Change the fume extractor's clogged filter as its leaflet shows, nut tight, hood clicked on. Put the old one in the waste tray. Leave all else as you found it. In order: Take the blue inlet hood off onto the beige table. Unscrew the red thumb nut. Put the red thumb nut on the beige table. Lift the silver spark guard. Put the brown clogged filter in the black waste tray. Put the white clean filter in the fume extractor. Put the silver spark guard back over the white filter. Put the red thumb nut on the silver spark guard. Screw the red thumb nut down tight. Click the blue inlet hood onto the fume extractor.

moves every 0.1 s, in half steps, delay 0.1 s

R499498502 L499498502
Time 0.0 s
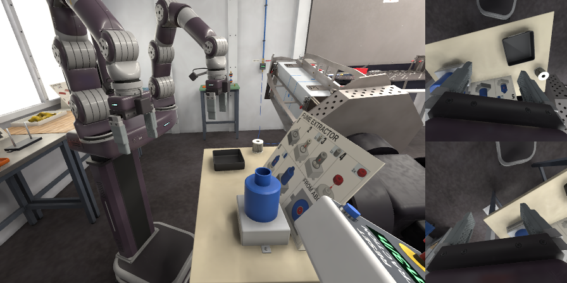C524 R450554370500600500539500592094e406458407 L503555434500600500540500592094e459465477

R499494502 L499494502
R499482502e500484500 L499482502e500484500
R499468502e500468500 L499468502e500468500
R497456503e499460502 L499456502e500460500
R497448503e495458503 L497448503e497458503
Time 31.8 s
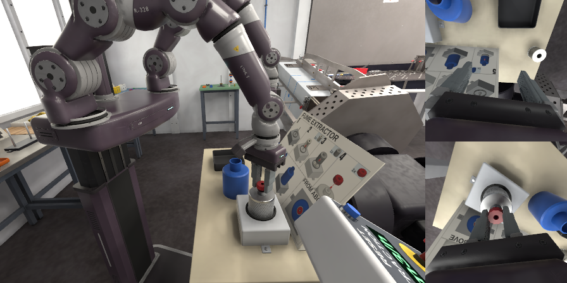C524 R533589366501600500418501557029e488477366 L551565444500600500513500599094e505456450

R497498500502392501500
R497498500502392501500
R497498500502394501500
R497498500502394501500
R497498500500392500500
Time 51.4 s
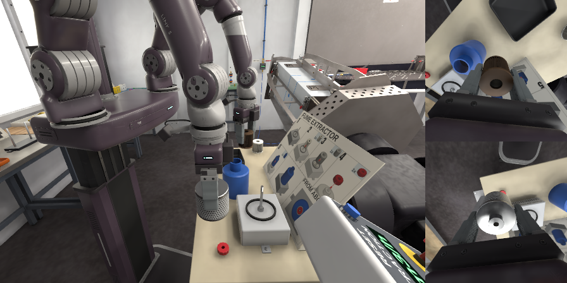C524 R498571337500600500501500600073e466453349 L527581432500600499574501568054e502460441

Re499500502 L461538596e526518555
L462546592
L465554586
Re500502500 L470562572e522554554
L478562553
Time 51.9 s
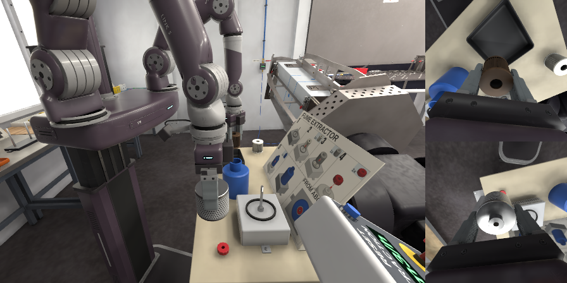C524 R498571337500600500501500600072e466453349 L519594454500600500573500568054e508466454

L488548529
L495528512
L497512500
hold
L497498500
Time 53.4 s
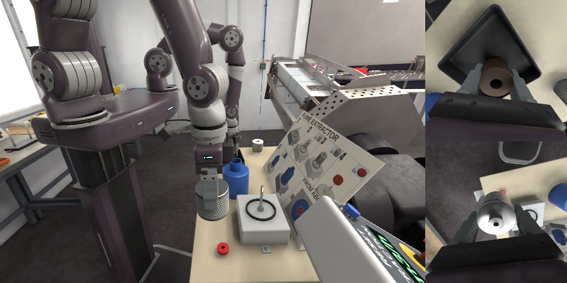C524 R498571337500600500501500600072e466453350 L517617462500600500573500568054e516491462

hold
hold
L498500499500500500528
hold
hold
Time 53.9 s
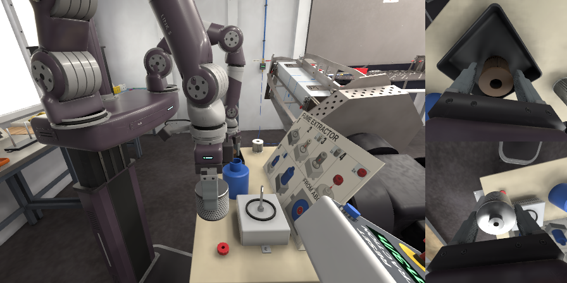C524 R498571337500600500501500600073e466453350 L517618461500600500573500568082e516491462

L497498500
L497494500
L499478502
L499460502
L502444501
L509436505
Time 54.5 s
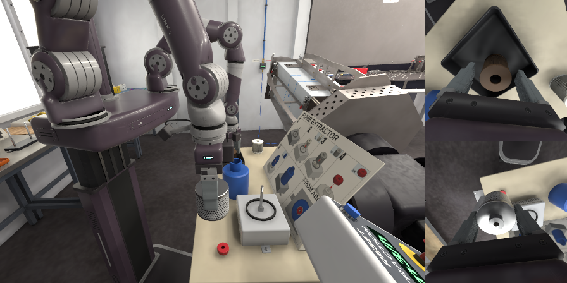C524 R498571337500600500501500600073e466453350 L517612462500600500573500568082e514483462

L528448522
L552468540
L570486553
L578498560
L579504561
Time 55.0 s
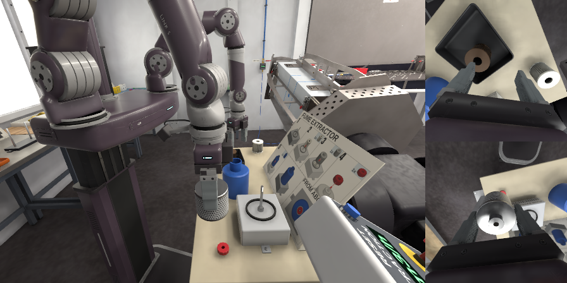C524 R498571337500600500501500600072e466453350 L530602471500600500574500568082e514478470

L581504560
L575504557
L569504552
L551504539
L531502525
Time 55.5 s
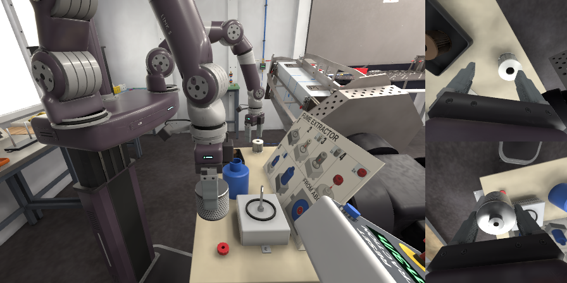C524 R498571337500600500501500600072e466453350 L550603485499600500574501568082e517485477

L512500511
L502498501
hold
hold
hold
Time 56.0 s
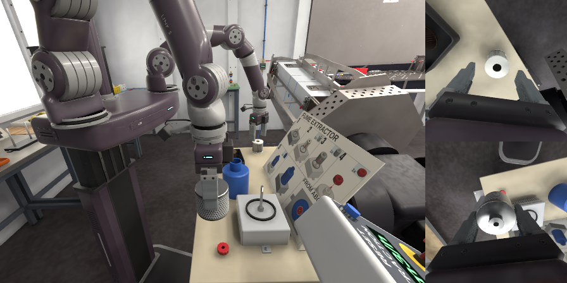C524 R498571337500600500501500600072e466453350 L554604489500600500573500568082e518488478

hold
L497498497
hold
L497498497
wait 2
L500512503
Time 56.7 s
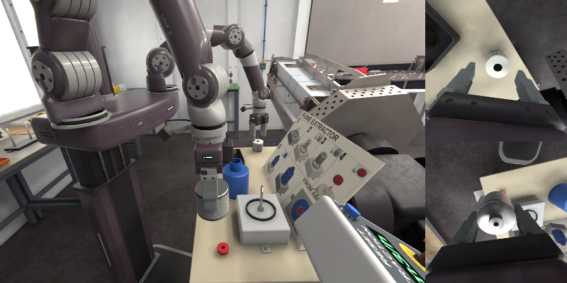C524 R498571337500600500501500600072e466453350 L554604488500600500573500568082e518488478

L502530504
L500544503
L499550502
L497544500
L497532500498500499500
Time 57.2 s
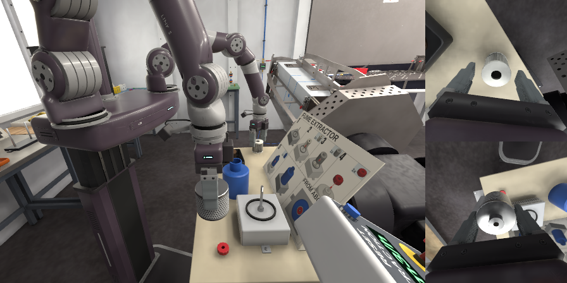C524 R498571337500600500501500600072e466453350 L555615489500600500573500568082e520499479

L496516499
hold
hold
L498496499500500500460
L498498499500500500460
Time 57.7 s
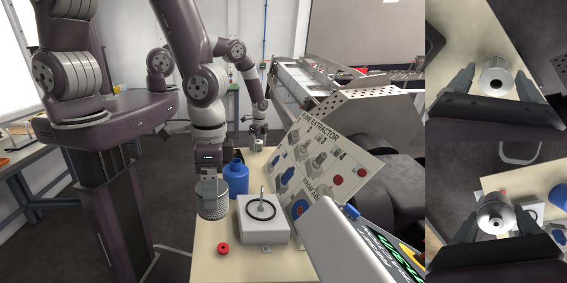C524 R498571337500600500501500600072e466453350 L554618489500600499573500568082e520501479

L498498499500500500460
L497498500500500500490
L497498500500500500490
L497498500500500500490
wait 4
L497478492
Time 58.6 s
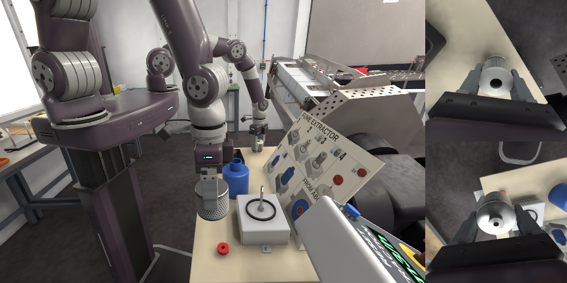C524 R498571337500600500501500600072e466453350 L555618489500600499574501568055e520501480

L494458479
L491442458
L487434436
L485434420
L484436415
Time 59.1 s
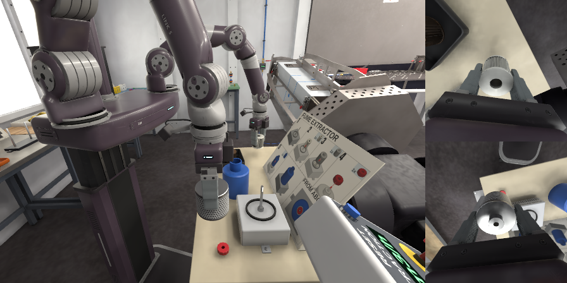C524 R498571337500600500501500600073e466453350 L553605478500600500573500568055e519489473

L484440415
L484442415
L483442413500500500500
L482444410
L482448408499500502500
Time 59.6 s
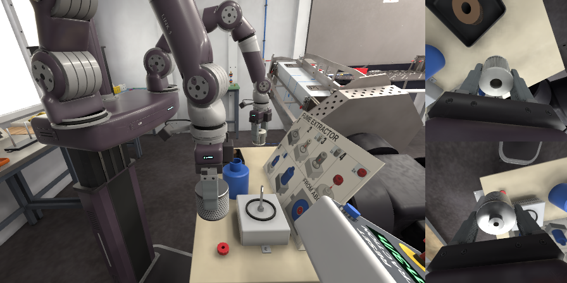C524 R498571337500600500501500600073e466453350 L548588452501600501573499568055e513470454

L482452408
L484456406
L482460405
L482464402
L482468399
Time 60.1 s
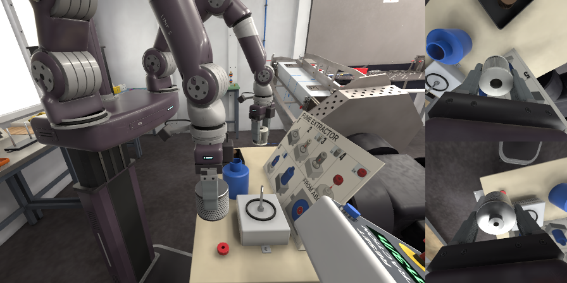C524 R498571337500600500501500600072e466453350 L543577426500600501573499568055e505462438

L482474399
L482480399
L480486398
L481490396
L481496396
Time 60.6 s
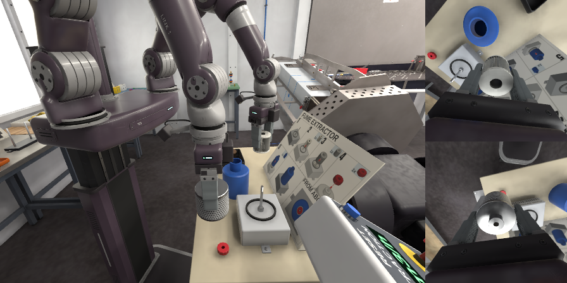C524 R498571337500600500501500600072e466453350 L538572398500600501573499568055e500463423

L481500396
L480504398
L480508398
L482514410
L487518430
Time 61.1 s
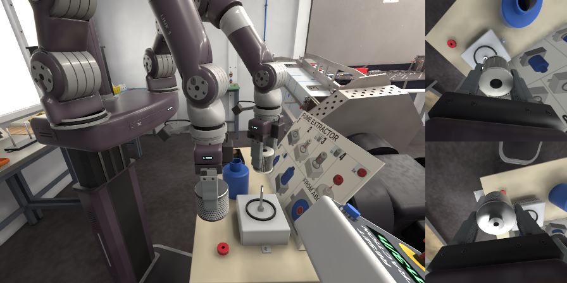C524 R498571337500600500501500600072e466453350 L533574371500600501573500568055e496472408

L491518458
L494514482
hold
L499500502
hold
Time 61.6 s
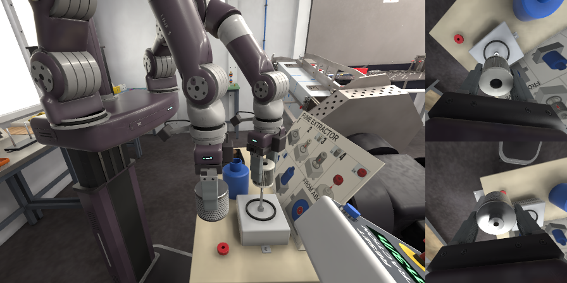C524 R498571337500600500501500600072e466453350 L532578365500600500573500568055e496476405

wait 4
L499496504
hold
L499498504
hold
hold
L497516503
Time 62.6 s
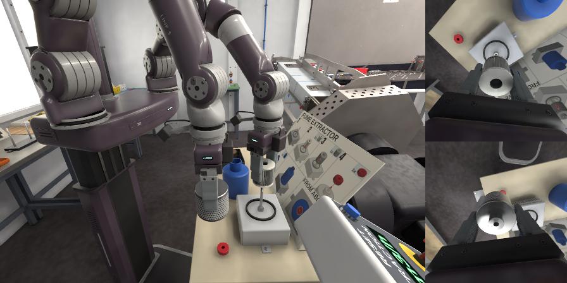C524 R498571337500600500501500600072e466453350 L532578365500600500573500568055e496476405

L496538505
L498556506
L499566504
L497566503
L497562503
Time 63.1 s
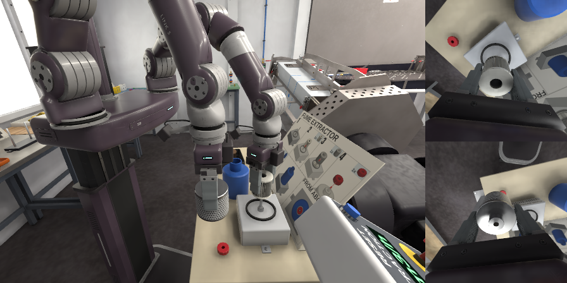C524 R498571337500600500501500600072e466453350 L532591365499600500573500568055e499488402

L499546502
L499530502
L497522503
L496520505
L498512506
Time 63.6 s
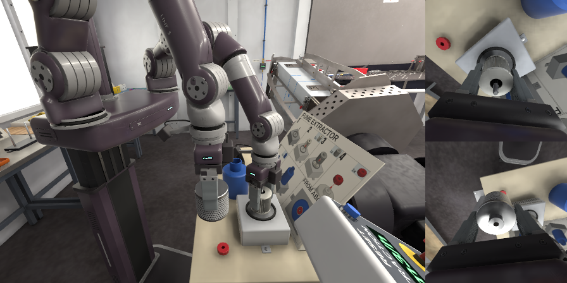C524 R498571337500600500501500600072e466453350 L532602365500600499573500568055e500494401

hold
hold
hold
L498504506503500500527
hold
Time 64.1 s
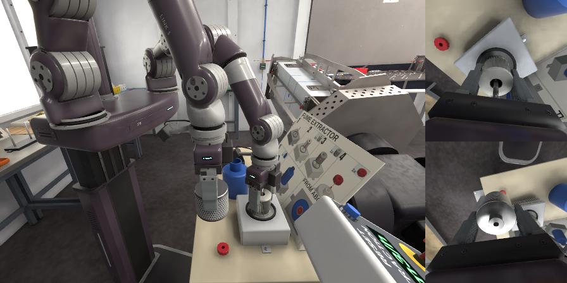C524 R498571337500600500501500600072e466453350 L532603365500600499573501568055e500495401

hold
hold
L499486502
L499468502
L497446503
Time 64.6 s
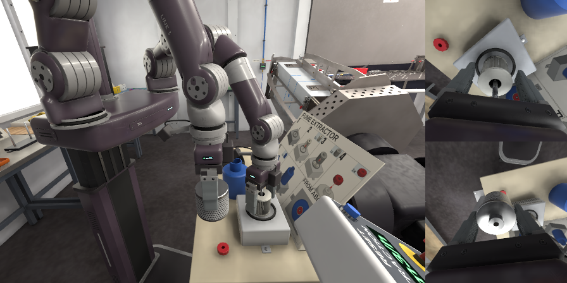C524 R498571337500600500501500600072e466453350 L532601365500600500573500568082e499493401

L499424502
L501420508
L501432520
R506496508 L509446542
R521496521 L516456570
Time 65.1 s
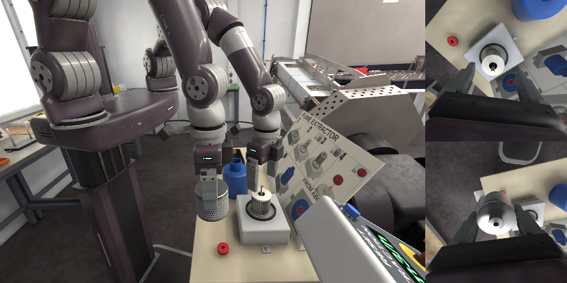C524 R498571337500600500501500600072e466453350 L532584368501600500573500568082e497480404

R541496538 L520466589
R559496554 L522472599
R573494566 L523476602
R577494570 L521480601
R580494570 L521480601
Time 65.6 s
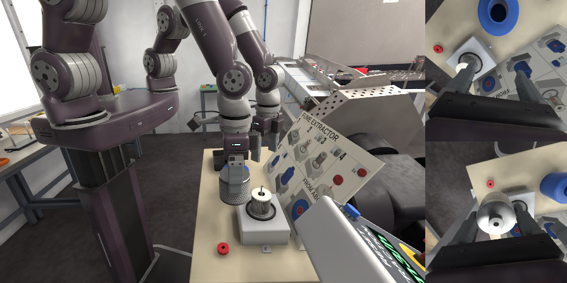C524 R514570350500600499502501600073e472456357 L539576393500600500573500568082e500468419

R580496570 L522480599
R568510562 L521480598
R548528545 L521480598
R529550525 L521480598
R511570509 L521478598
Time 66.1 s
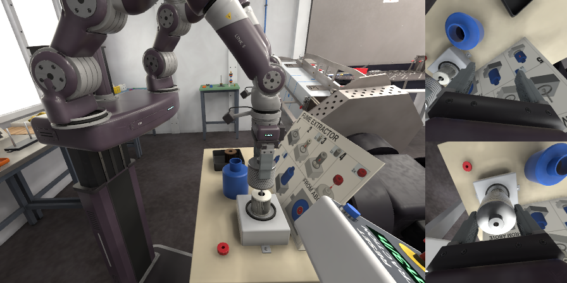C524 R532575366500600500501500600073e483466366 L546571420500600500573500568082e503461435

R500574500 L521480595
R496560499 L519482588
R496536499 L515484568500500500500
R497512500 L509490545
R496502499 L503494524
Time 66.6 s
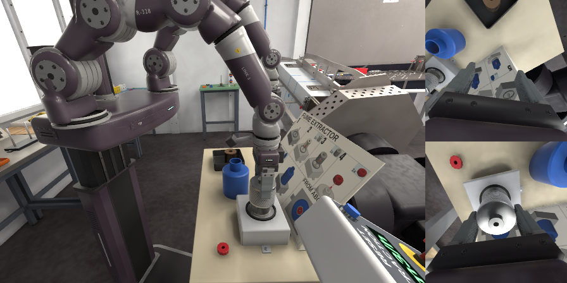C524 R533590366500600500501500600072e489478367 L551566442500600499573501568082e504458449

hold
hold
L498498499
hold
hold
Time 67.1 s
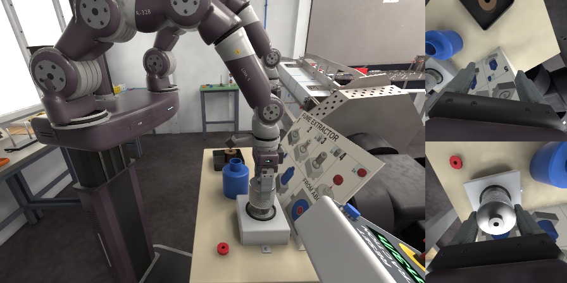C524 R532590366500600500501500600072e489478367 L552566444500600500573500568082e505458450

hold
R497496497 L495498496
hold
R497498497
hold
hold
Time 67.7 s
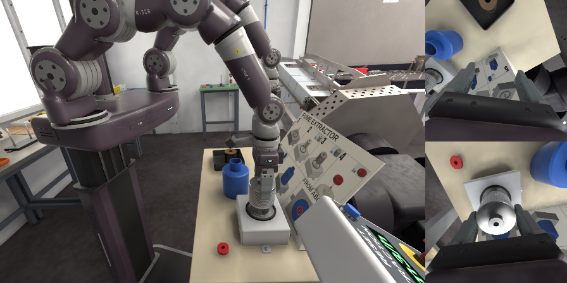C524 R532590366500600500501500600072e489478367 L552566444500600500573500568082e505458450

R497504500
R497512500
R496514499
R497512497
hold
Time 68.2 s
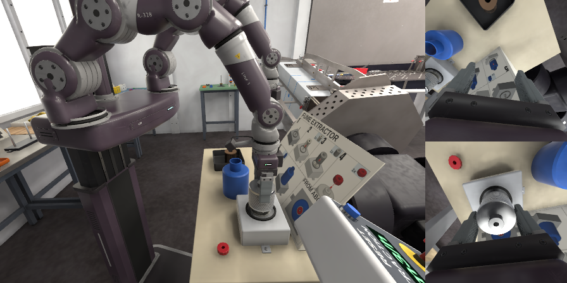C524 R532594366500600500501500600072e490481366 L552566444500600500573500568082e505458450

hold
hold
R497498500
R497500500
R497508500
R497516500
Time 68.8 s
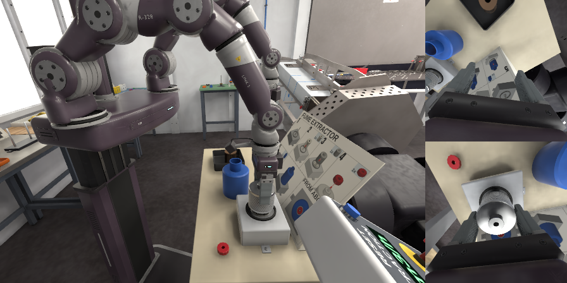C524 R532595366500600500501500600072e490482366 L551566444500600500573500568082e505458450

R497520500
R497518500
R497512500
hold
hold
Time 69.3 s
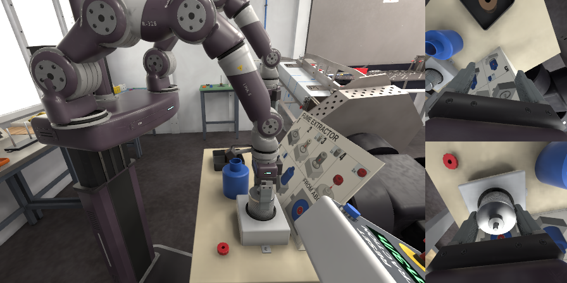C524 R532599366500600500501500600073e491485366 L551566444500600500573500568082e505458450

R497500500500500500522
hold
hold
hold
R498486499
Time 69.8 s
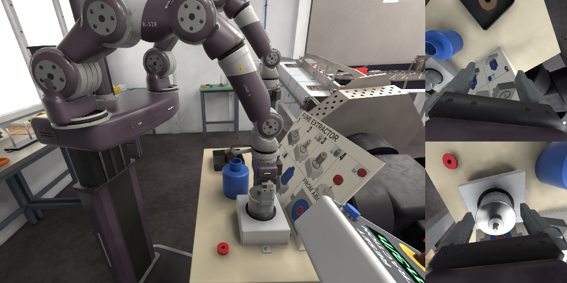C524 R532599366500600500501500600094e491485367 L552566444500600500573500568082e505458450

R498464499
R494446498500496500496
R489434498500488500500
R470440495500480500492
R444460491502472501500
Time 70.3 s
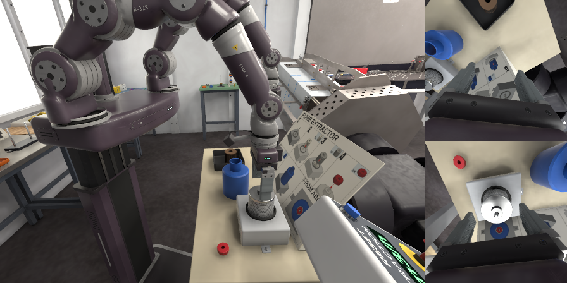C524 R529585365501600500493500600082e486473366 L552566444500600500573500568082e505458450

R428484485502466501491
R426502478500464500500
R431518469499464502492
R442532460499464502500
R454542455502464501491
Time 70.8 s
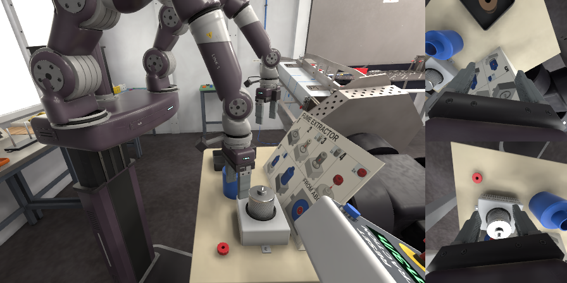C524 R512588358500600500460500591065e481468361 L551566444500600500573500568082e505458450

R465548451502464501500
R473552452500464500500
R477558456498464499500
R480562462498464499500
R484566470498466499500e523558470 Le501504498
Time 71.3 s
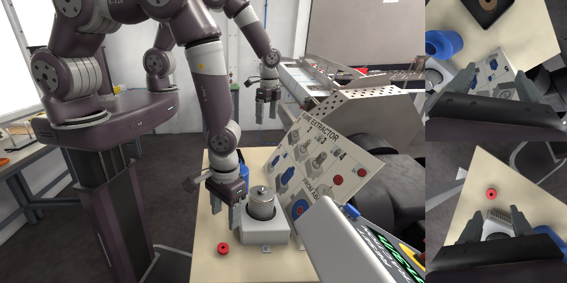C524 R505602347500600501433499574056e483477353 L552566444500600500573500568082e505458450

R490560481498470499500
R495548490498476499500
R497528497498486499500
R497510500
hold
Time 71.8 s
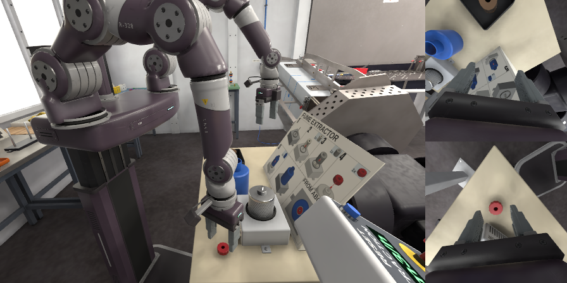C524 R503615343500600500419500558056e487490348 L552566444500600500573500568082e504458450

R497498500500500500500
hold
hold
R500516500
R500534500
R498538499
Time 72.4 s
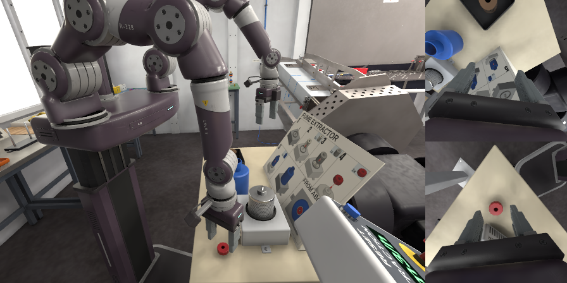C524 R503618343500600500419500558056e488493348 L551566444500600500573500568082e504458450

R497532500
R497518500
R497504500
hold
R499498502500500500460
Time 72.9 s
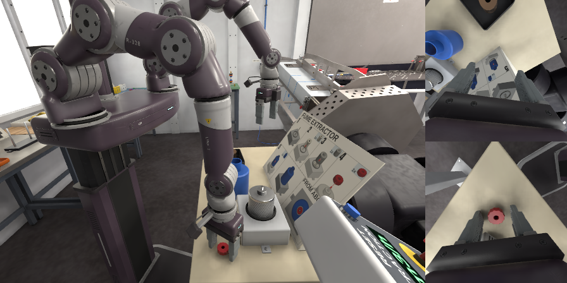C524 R503623343500600500419500558056e489498347 L552566444500600500573500568082e504458450

R499498502500500500460
R498500499500500500460
R498500499500500500490
R497498500500500500490
R497498500500500500490
hold
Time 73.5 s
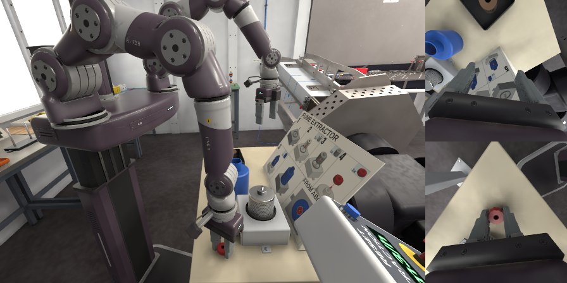C524 R503623343500600500419500558030e489498347 L552566444500600500573500568082e504458450

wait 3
R499480502498494499500
R500456500500486500500
R500438500500478500500
R500428503500472500500
R502422504502468501500
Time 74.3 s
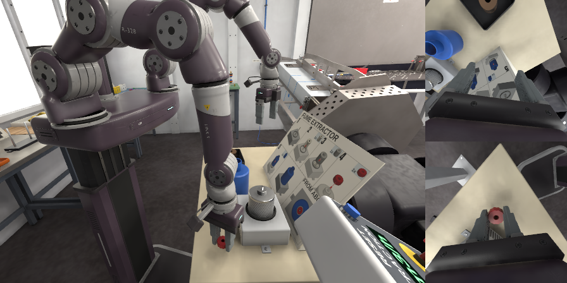C524 R504615343500600500413500550030e487490348 L552566444500600500573500568082e504458450

R506422505502468501500
R509424508500468500500
R514426512500468500500
R523432520502468501500
R533442529502468501500
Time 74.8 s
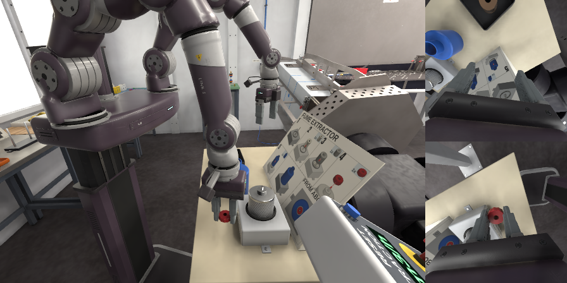C524 R507592346501600500402501518030e481469353 L551566444500600500573500568082e505458450

R548458536502468501500
R554472542500468500500
R558484546500468500500
R560490547501468498500
R558494546501468498500
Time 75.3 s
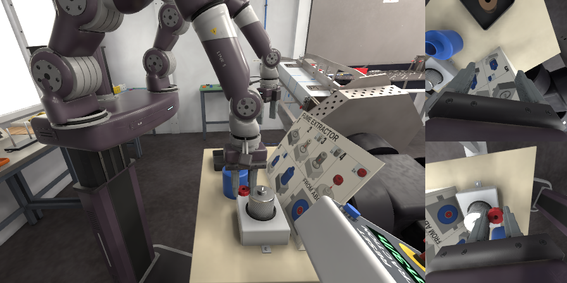C524 R521584357499600499401499487030e484468362 L552566444500600500573500568082e504458450

R553498543501472498500
R539504531501478498500
R524506518501486498500
R509504508501494498500
hold
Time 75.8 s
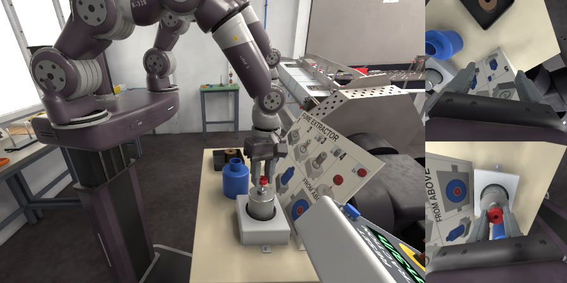C524 R532584365499600500405499467030e487473366 L552566444500600500573500568082e504458450

hold
hold
hold
R498508499
R497518497
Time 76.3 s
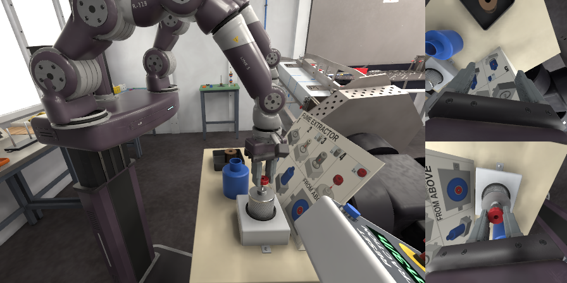C524 R533584366500600500406500467030e488474366 L551566444500600500573500568082e504458450

R497520497
R497518500
hold
R498502499
hold
